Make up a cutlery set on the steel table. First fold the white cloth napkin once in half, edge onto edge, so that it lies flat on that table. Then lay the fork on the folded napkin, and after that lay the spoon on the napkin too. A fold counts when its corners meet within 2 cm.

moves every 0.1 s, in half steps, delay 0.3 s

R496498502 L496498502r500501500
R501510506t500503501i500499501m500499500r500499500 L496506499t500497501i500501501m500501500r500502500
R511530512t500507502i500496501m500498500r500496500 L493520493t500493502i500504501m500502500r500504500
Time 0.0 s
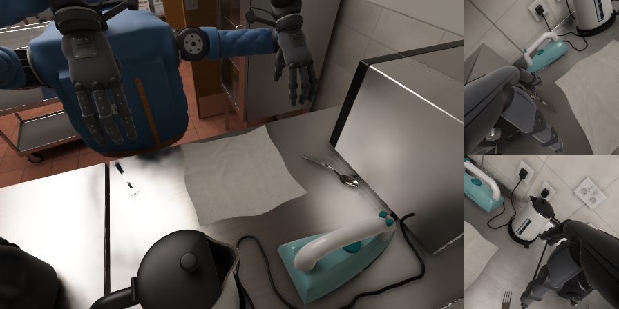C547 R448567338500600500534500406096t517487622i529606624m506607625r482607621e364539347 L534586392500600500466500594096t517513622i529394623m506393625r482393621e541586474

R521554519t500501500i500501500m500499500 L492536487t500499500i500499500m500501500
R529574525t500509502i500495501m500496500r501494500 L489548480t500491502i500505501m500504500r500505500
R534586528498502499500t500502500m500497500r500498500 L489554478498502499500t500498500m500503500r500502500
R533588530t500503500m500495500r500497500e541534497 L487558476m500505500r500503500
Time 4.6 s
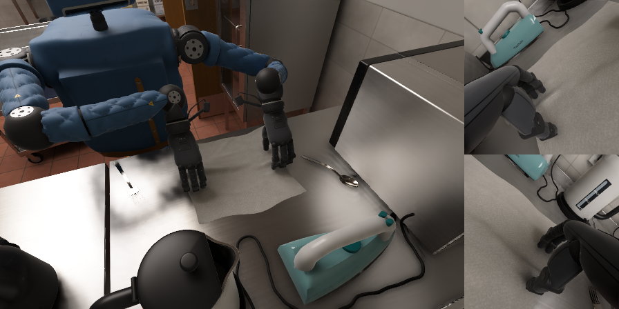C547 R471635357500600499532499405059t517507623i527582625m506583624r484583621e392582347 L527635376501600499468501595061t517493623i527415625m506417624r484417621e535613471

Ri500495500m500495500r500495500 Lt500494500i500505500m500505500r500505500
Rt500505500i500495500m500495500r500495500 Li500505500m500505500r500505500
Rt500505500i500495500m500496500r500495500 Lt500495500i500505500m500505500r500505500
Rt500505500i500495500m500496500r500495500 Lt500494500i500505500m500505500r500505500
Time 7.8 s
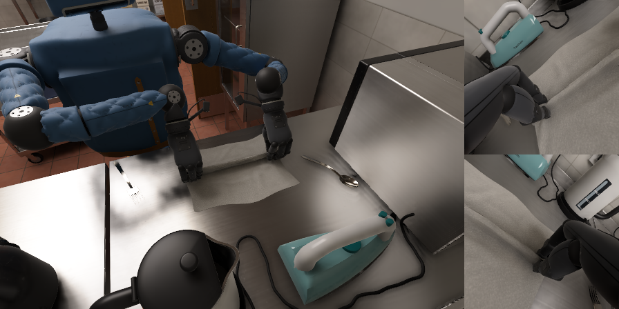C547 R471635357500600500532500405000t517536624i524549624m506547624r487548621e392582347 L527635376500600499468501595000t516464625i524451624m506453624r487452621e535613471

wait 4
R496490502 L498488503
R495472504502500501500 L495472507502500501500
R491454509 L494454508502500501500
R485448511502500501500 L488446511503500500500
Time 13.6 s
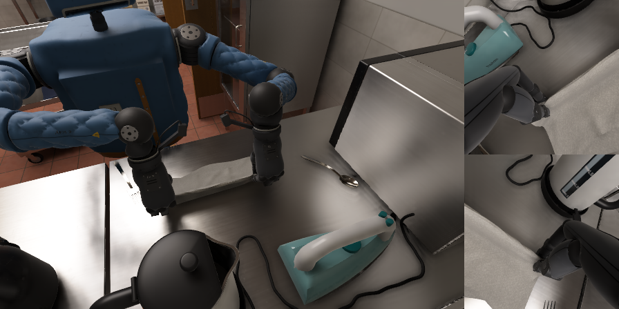C547 R458629330489594533530535411000t517537624i524550625m506547624r487548621e376572339 L514629349488594533470465589000t516462624i524449625m506452625r487452621e535601426

R499496494491500496500t500498500i501509501m500511501r499507500 L500496493491500496500t501502499i501493499m500490500r499493500
R500496493488500496500t500502500i501506501m500506500r500505500 L500496493486500495500t501498500i500497500m500495500r500496500
R502496487486500495500t500495500i501509499m500511500r499508500 L502498490485500494500t500505500i501492499m500491500r499492500
R503498485483500493500t500498500i500502499m500503500r500503500 L503498485482500495500t500503500i500497500m500497500r500496500
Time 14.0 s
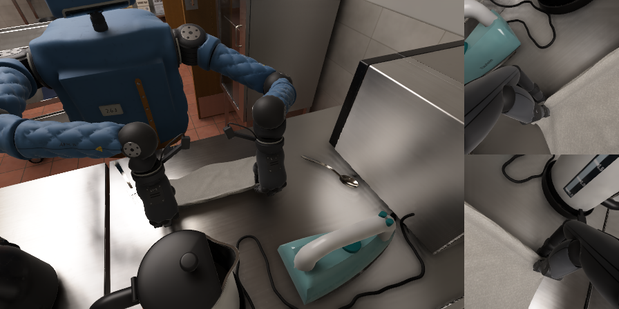C547 R460633327489594533530535411000t516538624i524552625m506549624r487551621e378575340 L516632346488593534470464589000t516461624i524448625m506450625r487450621e533602423

R503498482483500493500t500493500i501505499m500507500r499507500 L503498482482500495500t500508500i501493500m500493500r499492500
R503498482482500495500t500490500i501509500m500509500r499508500 L503496482482500495500t500510500i501491500m500491500r499491500
R504494483485500494500i501508500m500508500r499509500 L504492483485500494500t500509500r499491500
R504488488486500495500r499507500 L505488486486500495500
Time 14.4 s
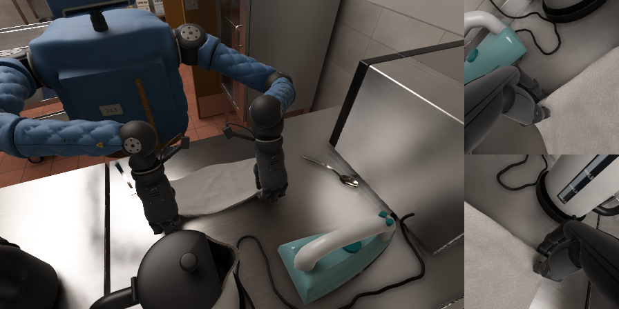C547 R461633323492597522531524408007t516536624i525559625m506559625r486558621e377574339 L517633342492597522469476592006t517464624i525441624m506442624r486442621e534603426

R499472494486500495500 L500472493488500496500
R495454504488498496500t500498500i500501500m500501500e496470502 L498454503488498496500t500502500i500499500m500499500r500498500
R482442515489492495500i500502500m500502500r500501500 L509440516489490495500i500499500m500498500
R469442527489482495500t500498500i500502500m500502500r500502500 L522440528489482495500t500502500i500498500m500498500r500498500
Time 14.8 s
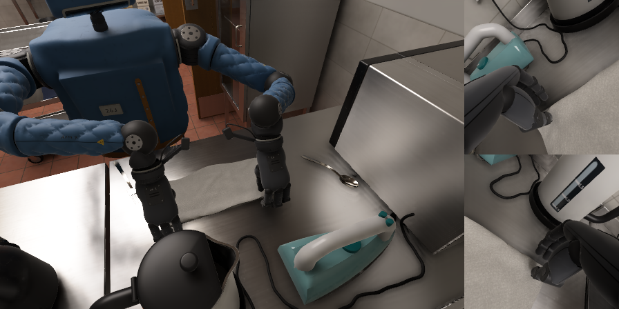C547 R462631319496599511532512406024t516527624i525567625m506567625r486567621e377573339 L518631338496599511468488594024t517473624i525433624m506433625r486433621e535604427

R456456535492472497500t500497500i500503500m500503500r500503500 L532456535492472497500t500503500i500497500m500497500r500497500
R449470542497466498500 L540472540497466498500
R445478544498464499500t500496500i500503500m500503500r500503500 L543478543498464499500t500504500i500497500m500497500r500497500
R445482544500464500500t501498500e429492490 L545480544498464499500t500502500
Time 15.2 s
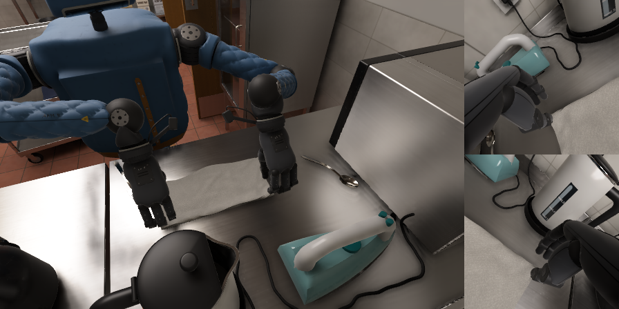C547 R458620323499600502541503409028t516525624i526569625m506569625r485569621e371566338 L522620342499600503459497591028t517475624i526431624m506431625r485431621e537601431

R445482544500464500500t501496500i500504500m500504500r500504500e431490494 L545480544498464499500t500504500i500496500m500496500r500496500
R446482543500464500500t500498500i500502500m500502500r500502500 L543482543500466497500t500502500i500498500m500498500r500498500e508486523
R452486537500470500500t500496500i500503500m500503500r500503500 L536484535500470497500t500504500i500497500m500497500r500497500e506486519
R463486528500476500500 L528484527498476499500m500498500
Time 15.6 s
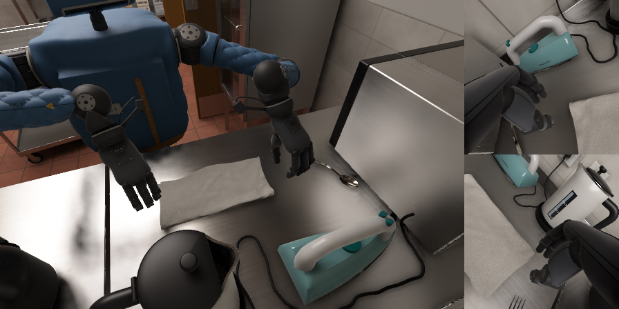C547 R447616332500600500564501423034t517522624i526572625m506572625r485573621e355563335 L532616351499600500436499577034t517478624i526428625m506428625r485428621e539598438

R479492517500486500500t500498500 L515492518500486500500
hold
hold
hold
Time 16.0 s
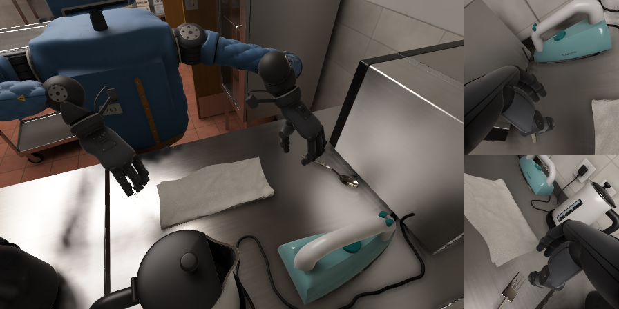C547 R438613339500600499579500438041t517518624i526575625m506575625r485576621e342562334 L540613358500600499421500562041t517482624i526425625m506425625r485425621e541595443

R498498503
Lt500503500i500495501m500504498r500501500
L497496500t500512501i501486502m500517488r501513494
Lt500522500i502477500m500530469r502530477
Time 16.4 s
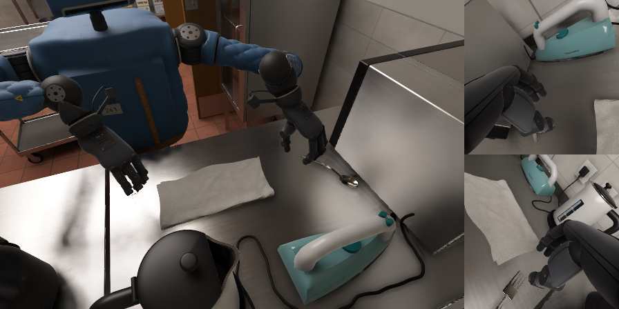C547 R438613339500600500579500439041t517518624i526575625m506576625r485576621e341562334 L540613358500600500421500561042t516482624i526425625m506424625r485424621e541595444

Lt501524499i502477498m500526459r502533458
Lt501520497i502484497m500514467r501520455
Lr500507469
Lm500502493r500501487
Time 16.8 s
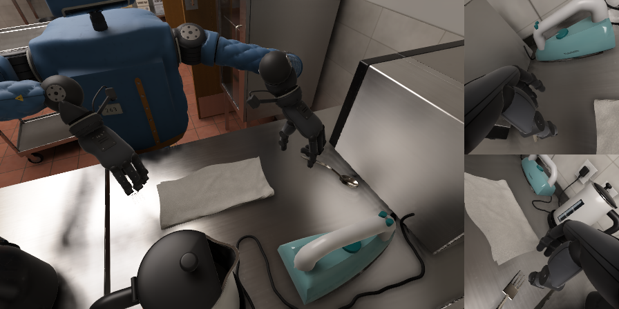C547 R438613339500600500579500439041t517518624i526575625m506576625r485576621e341562334 L540613358500600500421500561054t516498625i528407626m506449603r487447607e541595443

Li500499500m500500495r500500495
Lr500500498
hold
hold
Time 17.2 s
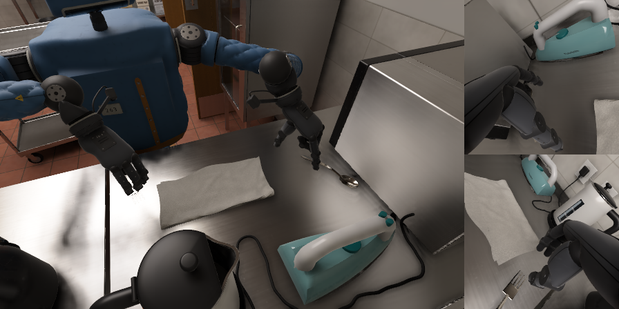C547 R438613339500600500579500438041t517518624i526575625m506576625r485576621e341562334 L540613358500600500421500561070t517513622i529395623m506457578r487460568e541595443

Ri500501500
Rt500495501i501506501m500494497r500498499
Rt500485501i502516502m500482485r501483491
Rt500477500i502523500m500471467r502470475
Rt500477498i502520498m500475460r502469457
Rt500483497i501514497m500487470r501481457
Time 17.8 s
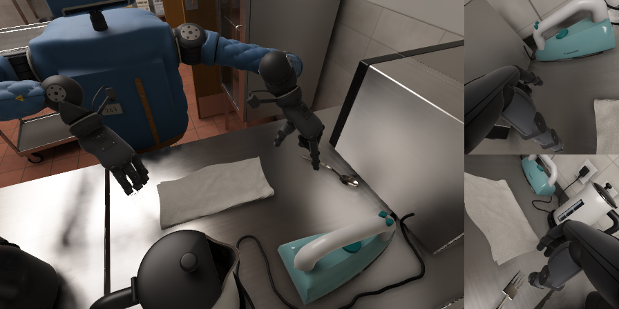C547 R438613339500600500579500438044t517515624i526579625m506572623r485575620e341562334 L540613358500600500421500561071t517513622i529395624m506456575r487460567e541595443

Rm500496485
Rm500498494
Rm500500495r500500496
Ri500501500
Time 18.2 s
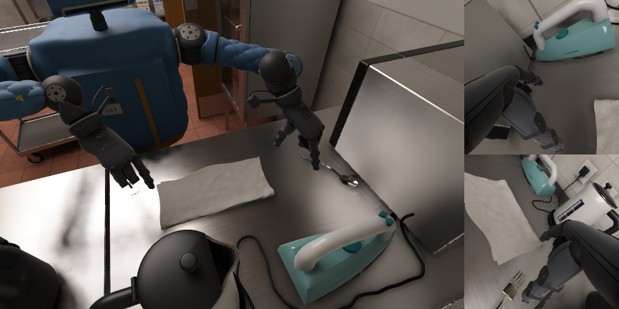C547 R438613339500600500579500438067t517490623i529603624m506544581r487540574e341562334 L540613358500600500421500561071t517513622i529395624m506456575r487460567e541595443

hold
hold
R494500505503492500500t500502501i499497501 L502498501498490499500t500497501i500503501
R490504508504484498500t500505502i499494502 L506502502498480499500t500496502i500504502
R486508510504480498500 L509504501498472499500
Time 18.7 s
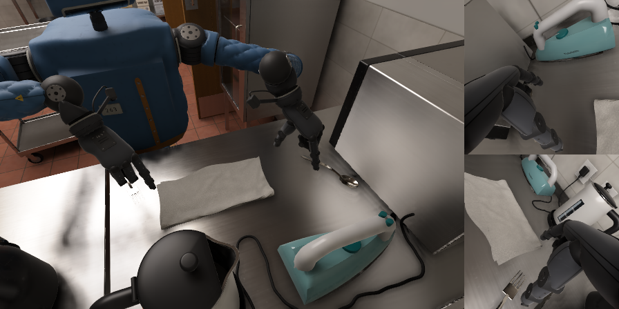C547 R438613339500600500579500438070t517488622i529606624m506544575r487540567e341562334 L540613358500600500421500561071t517513622i529395624m506456575r487460567e541595443

R486508510506480499500t500507501i499495500 L512504501498466496500t499494501i499505500
R488508511506480499500i500496500 L515502503498464496500t500492502i500504501
R486508510506478499500t500505500i500497499 L513504502497464498500t500485503i499511502m500500497r500500498
R486508510506478499500t500504500i500496500 L513506502497462498500t500498500i500502499m500500501r500500501e494500474
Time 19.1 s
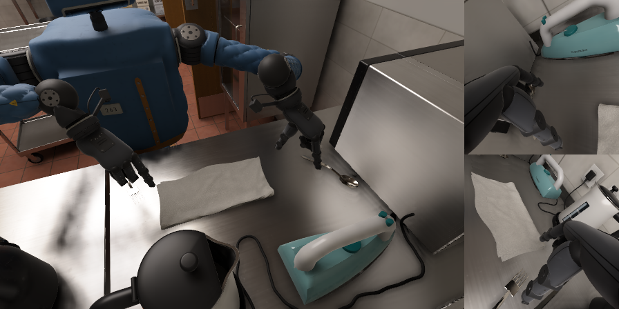C547 R436615340500600502585501447064t517491623i529601625m506544575r487540567e338564334 L541614358500600499414501551067t517510623i529399625m506456575r487460567e541596441

R486508510506480499500t500504500i500495500 L513506502500462497500i500501499m500500501r500500501e496488475
R488510511504480501500t500504500i500495500 L513504502500464497500i500498498r500500501e497478476
R488510511504478501500t500504499i500495499 L513504502498464496500t500500499i500503500e501462481
R488512511506478502500t500504497i500495497 L513506502498464496500t500496499i500505500e501450481
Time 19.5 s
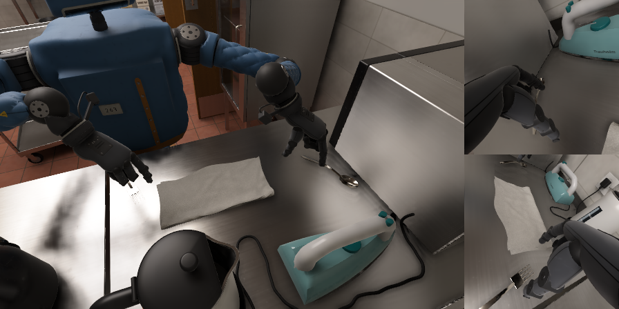C547 R434617342500600506592502461055t517498624i528596625m506544575r487540567e334568334 L545616358502600497403503525051t517499625i528408627m506456573r487460566e539597437

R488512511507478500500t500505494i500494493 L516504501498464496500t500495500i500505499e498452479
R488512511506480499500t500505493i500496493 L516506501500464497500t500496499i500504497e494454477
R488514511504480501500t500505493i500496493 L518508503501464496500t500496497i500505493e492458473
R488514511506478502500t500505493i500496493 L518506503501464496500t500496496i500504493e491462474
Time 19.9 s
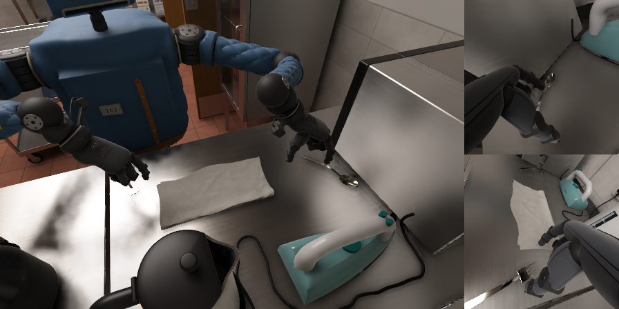C547 R431620345498600510597504476046t517503623i527588624m506544575r487540567e331571334 L549618358506600497400506497053t517502624i528408625m506456575r487460567e540589433

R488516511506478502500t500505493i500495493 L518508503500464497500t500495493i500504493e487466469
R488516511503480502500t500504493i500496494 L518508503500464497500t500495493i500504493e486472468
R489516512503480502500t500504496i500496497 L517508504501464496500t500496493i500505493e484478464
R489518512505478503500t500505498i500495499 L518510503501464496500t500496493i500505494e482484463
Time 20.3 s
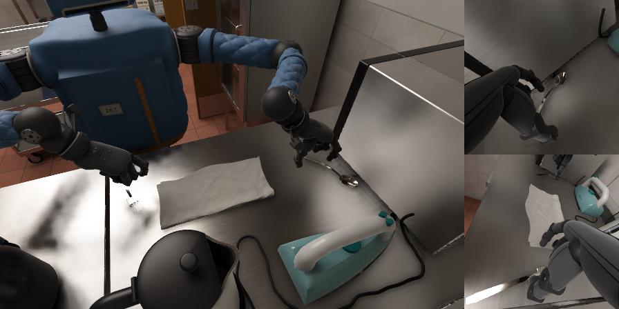C547 R429623347496599514600505493036t517510614i527582615m506544575r487540567e329575334 L553620358509600499405508470043t517495621i527416619m506456575r487460567e538580428

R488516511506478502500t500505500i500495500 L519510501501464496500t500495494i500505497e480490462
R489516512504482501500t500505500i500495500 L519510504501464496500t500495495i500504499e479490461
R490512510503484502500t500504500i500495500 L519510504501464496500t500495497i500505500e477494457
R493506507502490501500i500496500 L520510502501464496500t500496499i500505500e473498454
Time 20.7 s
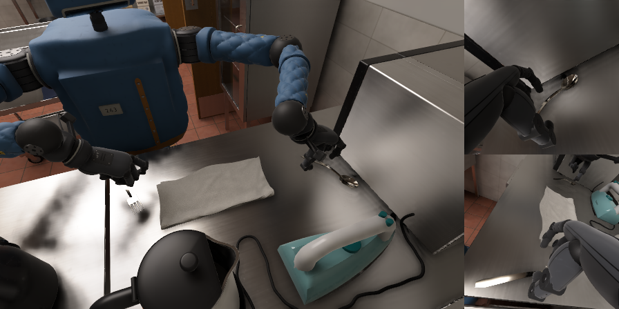C547 R427627349491598516599507509028t517516608i527576609m506544575r487540567e330579333 L558623359511599502417511445034t517489613i527422610m506456575r487460567e535575422

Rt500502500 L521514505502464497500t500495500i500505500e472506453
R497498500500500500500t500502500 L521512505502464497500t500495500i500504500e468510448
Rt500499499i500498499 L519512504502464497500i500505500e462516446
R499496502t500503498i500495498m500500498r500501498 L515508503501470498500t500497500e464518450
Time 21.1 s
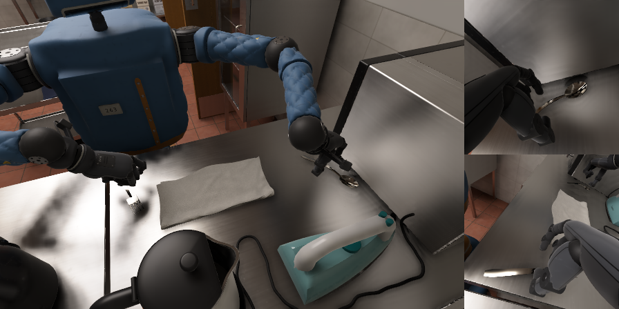C547 R425630351489598517598508521019t518521608i526570609m506544575r487540567e330582333 L563626359513599506436513424025t517483608i526427609m506456575r487460567e531573414

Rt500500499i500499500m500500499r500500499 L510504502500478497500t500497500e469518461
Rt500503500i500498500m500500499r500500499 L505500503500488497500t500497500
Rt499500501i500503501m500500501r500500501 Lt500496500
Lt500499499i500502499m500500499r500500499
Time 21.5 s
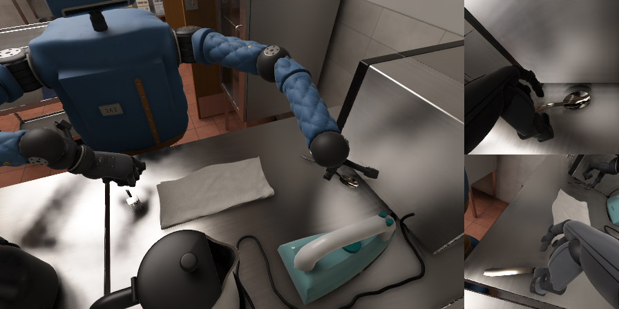C547 R425630350488598517598508521017t518522607i526567608m506544575r487540567e330582333 L567629359512599511458515411018t518478608i526433609m506456575r487460567e525575405

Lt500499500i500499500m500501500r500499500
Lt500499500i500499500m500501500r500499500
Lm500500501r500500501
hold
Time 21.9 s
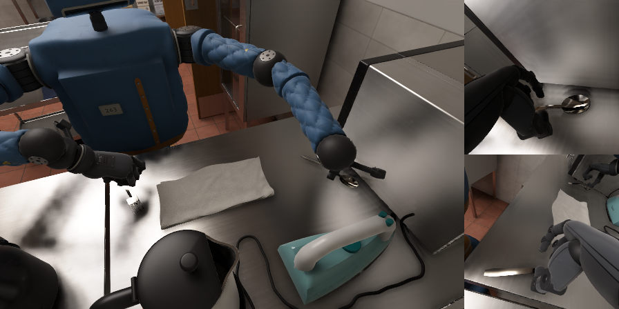C547 R425630351488598517598508521015t517524607i526568609m506544574r487540566e330582333 L568629359512599512463516408013t518475608i526434609m506456575r487460567e523577402

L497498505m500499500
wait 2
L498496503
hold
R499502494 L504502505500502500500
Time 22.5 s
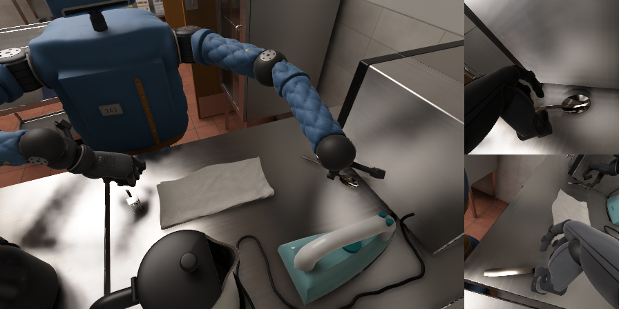C547 R425630351488598517598508521016t517524608i526569609m506544575r487540567e330582333 L568629360512599512463516408013t518474608i526433609m506456575r487460567e523577403

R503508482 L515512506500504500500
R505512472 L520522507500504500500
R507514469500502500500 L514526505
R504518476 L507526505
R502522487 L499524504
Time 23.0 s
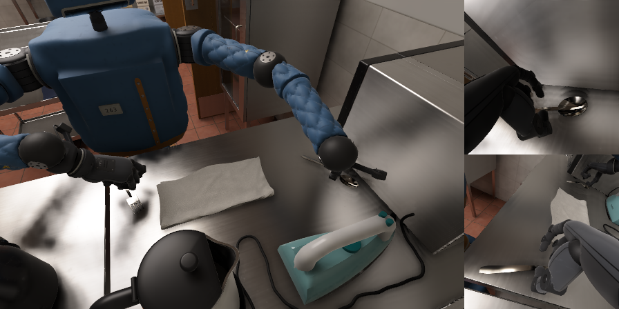C547 R425632348488598517598508521016t517524608i526569609m506544575r487540567e331583333 L571632360513599512461516409013t518474608i526433609m506456575r487460567e523578402

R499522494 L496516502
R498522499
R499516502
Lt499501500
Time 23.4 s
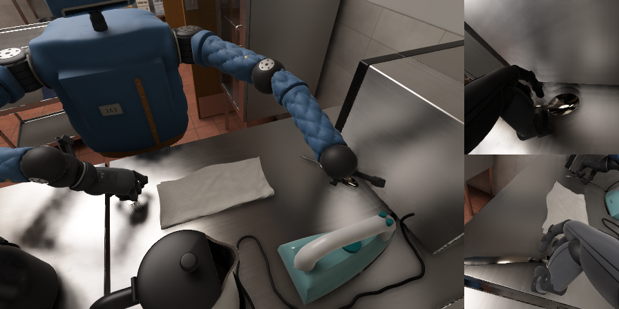C547 R427636343488598518598508520016t517524608i526569609m506544575r487540567e332586333 L573638360512599512461516409013t518474608i526433609m506456575r487460567e522582401

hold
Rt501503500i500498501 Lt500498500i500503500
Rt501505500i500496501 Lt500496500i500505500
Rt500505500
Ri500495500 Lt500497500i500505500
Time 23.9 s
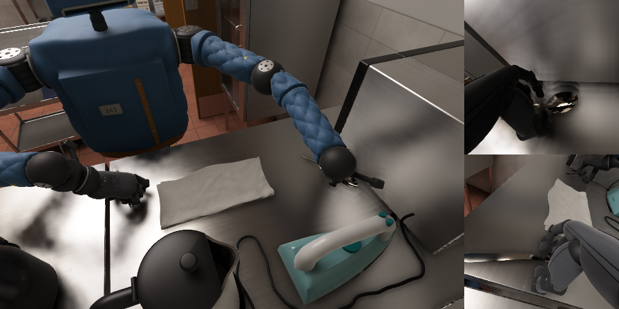C547 R427639343489598517598508520016t517524608i526568608m506544575r487540567e333588333 L573638360513599512461516409013t517473608i526433609m506456575r487460567e522582401

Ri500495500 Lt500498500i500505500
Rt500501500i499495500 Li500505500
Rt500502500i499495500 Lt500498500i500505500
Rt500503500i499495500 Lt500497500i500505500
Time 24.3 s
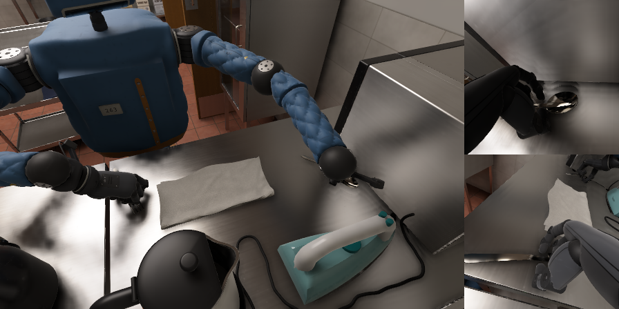C547 R427639343489598517598508520008t517529608i525563609m506544575r487540567e333588333 L573638360513599512461516409006t517469608i525439609m506456575r487460567e522582401

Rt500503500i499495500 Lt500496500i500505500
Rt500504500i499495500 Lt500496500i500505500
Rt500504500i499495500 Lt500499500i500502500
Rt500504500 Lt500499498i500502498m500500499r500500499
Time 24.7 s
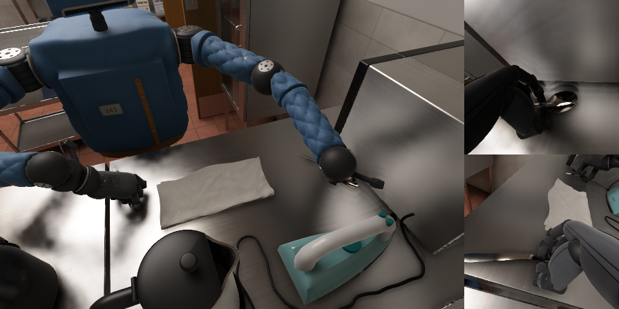C547 R427639343489598517598508520003t517531608i525557609m506544575r487540567e333588333 L573638360513599512461516409000t517467608i525445609m506456575r487460567e522582401

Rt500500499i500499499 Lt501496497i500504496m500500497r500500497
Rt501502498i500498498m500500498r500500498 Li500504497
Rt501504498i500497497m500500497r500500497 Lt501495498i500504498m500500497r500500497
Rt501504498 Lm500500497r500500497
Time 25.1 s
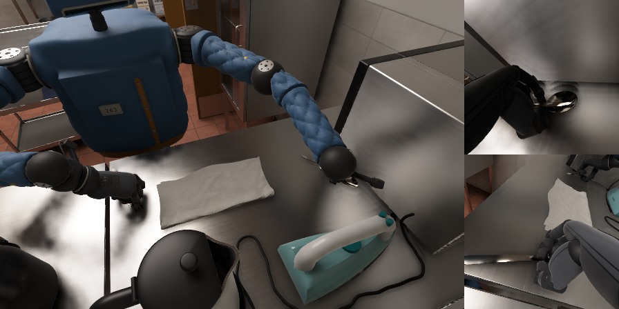C547 R427639343489598517598508520000t517534608i524553609m506544575r487540567e332588333 L573638360513599512461516409000t517466608i524447609m506456575r487460567e522582401

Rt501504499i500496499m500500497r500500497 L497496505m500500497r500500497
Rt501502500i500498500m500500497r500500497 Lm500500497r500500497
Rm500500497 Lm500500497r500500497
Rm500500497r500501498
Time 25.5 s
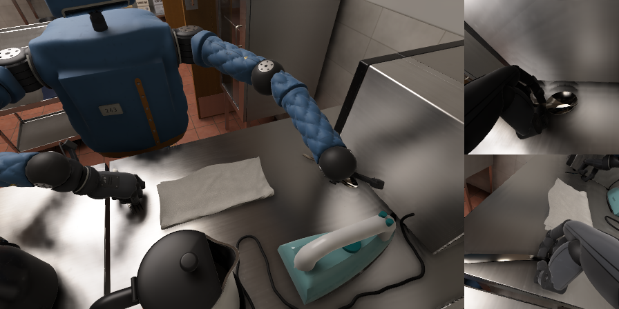C547 R427639343488598517598508520000t517534607i524553608m506544572r487540564e332588333 L573638360513599512461516409000t517465607i524448608m506456570r487460563e522582401

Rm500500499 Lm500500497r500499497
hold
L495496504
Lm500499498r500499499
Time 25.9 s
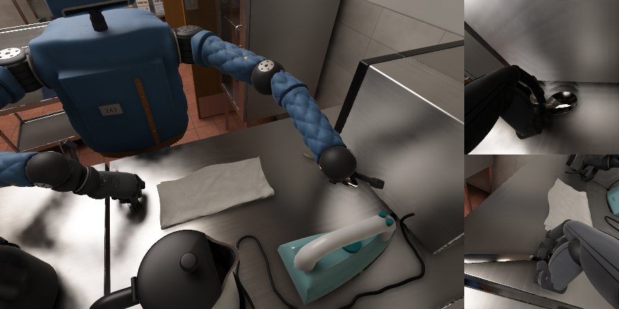C547 R427639343489598517598508520000t517534608i524552609m506544568r487541561e332588333 L573638360513599512461516409000t517465607i524448608m506456567r487460559e522582401

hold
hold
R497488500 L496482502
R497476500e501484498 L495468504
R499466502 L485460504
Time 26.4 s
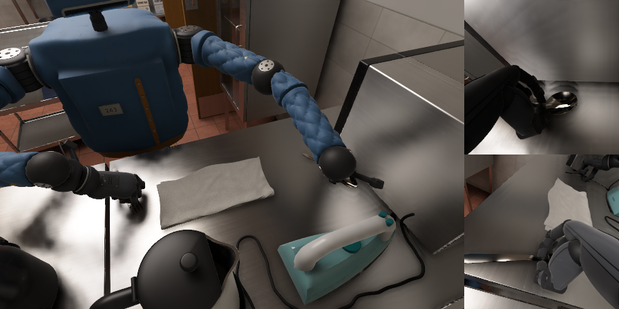C547 R427639343488598517598508520000t517534608i524552609m506544568r487542561e332588333 L573638360513599512461516409000t517465607i524448608m506455564r487458557e522582401

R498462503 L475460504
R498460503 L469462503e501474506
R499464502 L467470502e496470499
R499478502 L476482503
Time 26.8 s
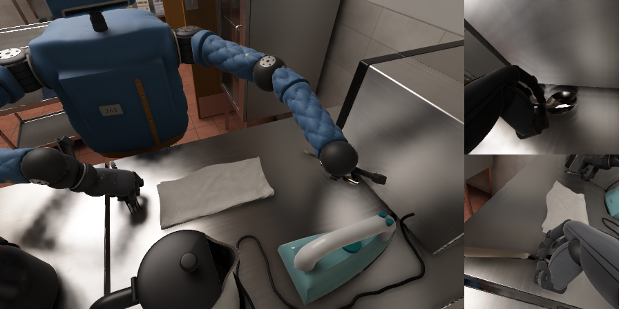C547 R427635343488598517598508520000t517534608i524553609m506544568r487542561e332585333 L572633360513599512461516409000t517465607i524448608m506455564r487458557e523579402

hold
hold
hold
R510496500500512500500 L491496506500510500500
